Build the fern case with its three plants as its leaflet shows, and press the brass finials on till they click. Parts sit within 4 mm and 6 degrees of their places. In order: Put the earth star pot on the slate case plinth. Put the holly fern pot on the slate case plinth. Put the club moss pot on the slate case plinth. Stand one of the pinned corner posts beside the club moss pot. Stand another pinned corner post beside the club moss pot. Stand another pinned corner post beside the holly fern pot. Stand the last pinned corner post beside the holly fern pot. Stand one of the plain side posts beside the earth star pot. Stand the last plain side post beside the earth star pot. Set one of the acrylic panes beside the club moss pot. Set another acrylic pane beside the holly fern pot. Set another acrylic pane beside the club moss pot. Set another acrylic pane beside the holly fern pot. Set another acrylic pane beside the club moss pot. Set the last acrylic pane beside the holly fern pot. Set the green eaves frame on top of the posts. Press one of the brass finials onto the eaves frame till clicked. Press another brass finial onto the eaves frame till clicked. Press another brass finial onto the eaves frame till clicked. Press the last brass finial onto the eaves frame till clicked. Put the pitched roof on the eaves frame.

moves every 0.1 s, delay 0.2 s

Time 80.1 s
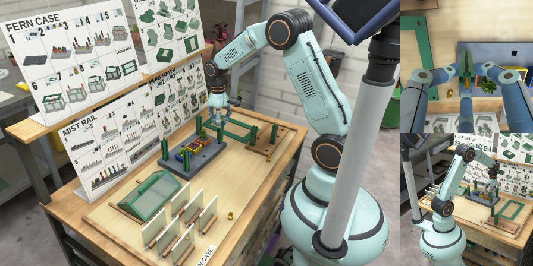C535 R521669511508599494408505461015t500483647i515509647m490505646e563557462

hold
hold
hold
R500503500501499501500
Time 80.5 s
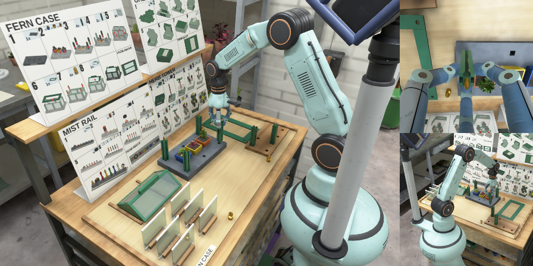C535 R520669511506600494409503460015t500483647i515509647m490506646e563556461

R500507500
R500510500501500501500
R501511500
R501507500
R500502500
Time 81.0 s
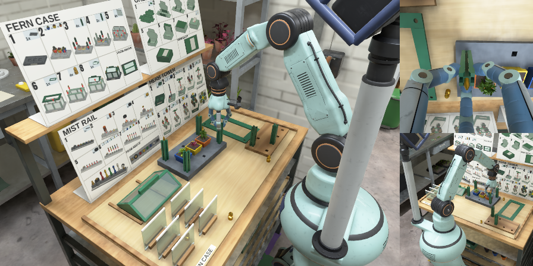C535 R520672511505600495409503459015t500483647i515509647m490506646e563557462

hold
Rt501513494i487485491m505496497
Rt501510496i489490494m504497498
Rt500503498i496496498m501499499
Rt500499500i501500500m499501500
Rt500497500i503501500m497502500
Rt500495500i504502500m496503500
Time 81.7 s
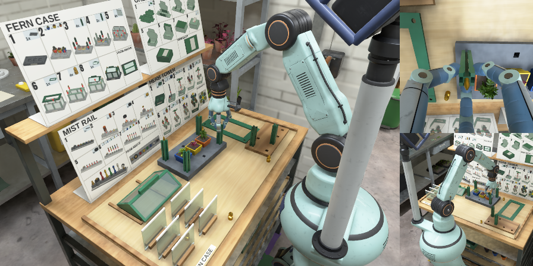C535 R520673511505600495409503459017t500482647i516510648m489506646e562557462

Rt500489499i509505499m488507500
Rt500493499i507503499
Rt500497500i504502500m492504501
Ri501500500
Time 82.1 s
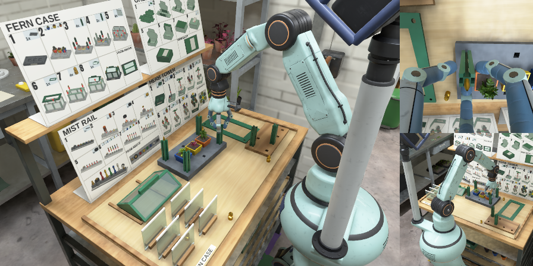C535 R520673511505600495409503459036t500472646i523514647m480512646e562557462

hold
Ri499499500
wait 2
R500491500
R501482500
R504474500
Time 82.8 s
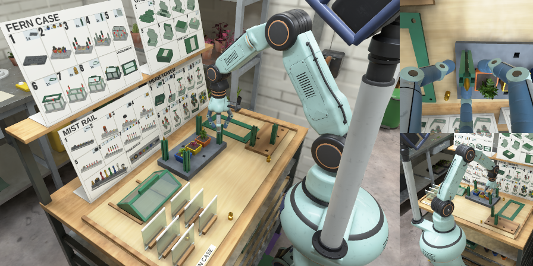C535 R520673511505600495409503459038t500473647i523513647m477513647e562557462

R510472500t500498500i502501500m498501500
R523476499501499501500
R537484499501498502500
R545492499501498502500
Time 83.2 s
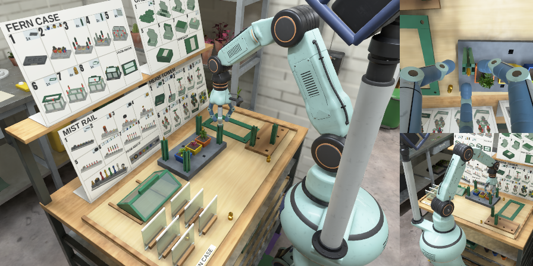C535 R522663511505600496409503459039t500472647i524513647m476513647e567553458

R548498500502498501500
R548501500502498501500
R547502500
R539506499501499501500
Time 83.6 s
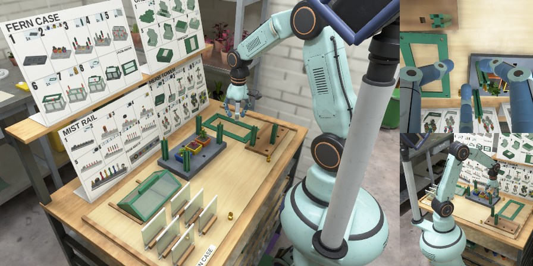C535 R543659511501600499410501456042t500471647i525514647m475514647e580545451

R527512500
R513515500
R503515499
R499509499
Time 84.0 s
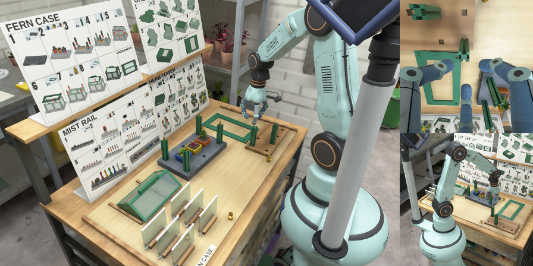C535 R557662511499600500411499455042t500471647i525514647m475514647e585544450

hold
R500500500
hold
R500501500
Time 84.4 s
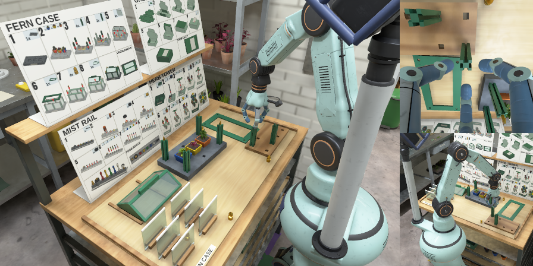C535 R558666510500600500411500455042t500471647i525514647m475514647e584545452

R502506499
R503512499
R502517500
R501520500t500505500i495497500m505498500
R500517500
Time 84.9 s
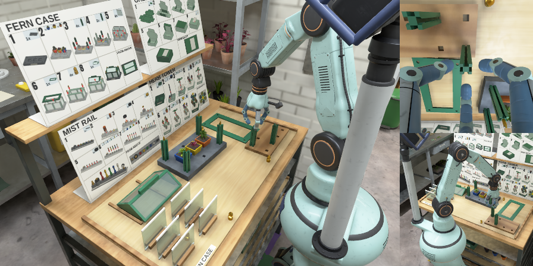C535 R559669510500600500411500455042t500471647i525514647m475514647e583546454

R500512501t500505500i495497500m505497500
R501506500t500505500i495497500m505497500
R501502500t500505500i495497500m505497500
Rt500505500i495497500m505497500
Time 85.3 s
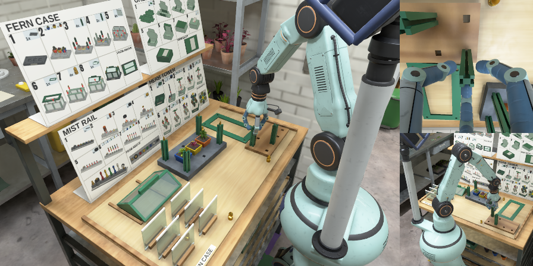C535 R559676510500600500411500455031t500476647i520511647m480512647e581548458

Rt500505500i495497500m505497500
Rt500501500i499500500m505497500
Rt500504498i494496497m505497497
Rt500508496i488493494m510494494
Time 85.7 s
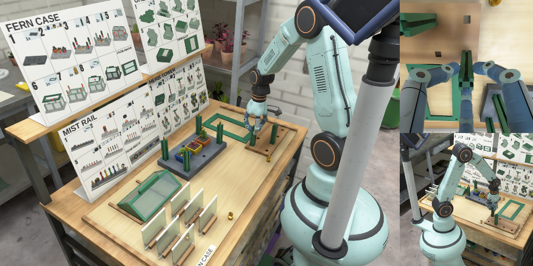C535 R559676510500600500411500455021t500481647i517510648m485509648e581548458

Rt500509496i488493494
hold
hold
R500490501
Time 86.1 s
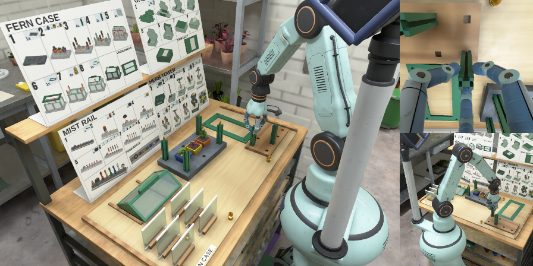C535 R559676510500600500411500455019t500482647i515509647m486508646e581548458

R500480502i490493494
R501470501
R501463500
R499456500
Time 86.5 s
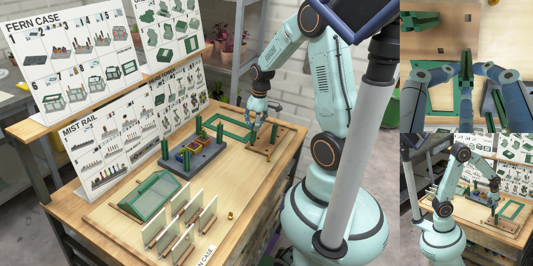C535 R559668511500600500411500455019t500482647i515509647m486508646e583545453

R498450501t500510496i488492494m510495495
R499448499t500511495i487491493m512494494
R499449496i486491492m512494493
R490453496i486490492
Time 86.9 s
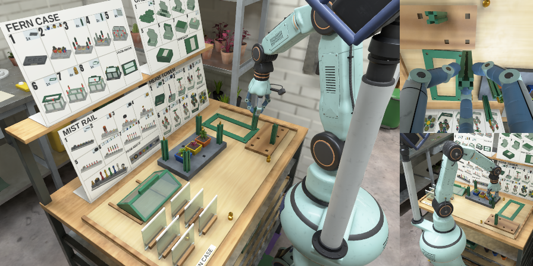C535 R559647511500600500411500455018t500482647i515509647m486508646e589541442

R478459497
R464475498m511494494
R453493498500501500500
R447506497
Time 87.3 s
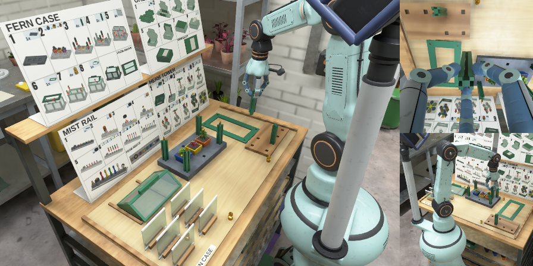C535 R550630509500600500411500455018t500482646i515509647m487508646e589540437

R446511497499501500500
R447513496499502501500
R449512496
R450510496500501501500
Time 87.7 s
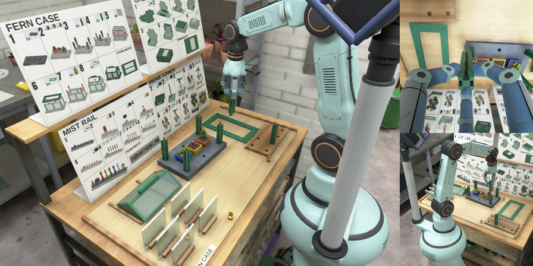C535 R527634507501600500410501457018t500482646i515509647m487508646e579543444

R450509497
R451511497500501501500
R450514497500502501500
R451517498
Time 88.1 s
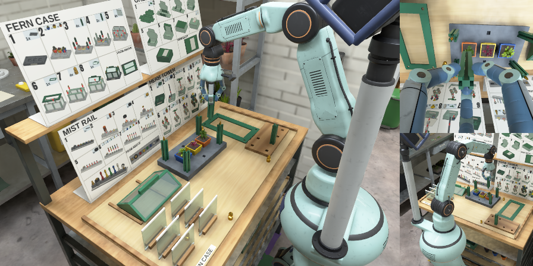C535 R508637506501600499409501458018t500482646i515509647m487508646e570548449

R454521500500501501500
R463532500500501501500
R473541499
R484543498
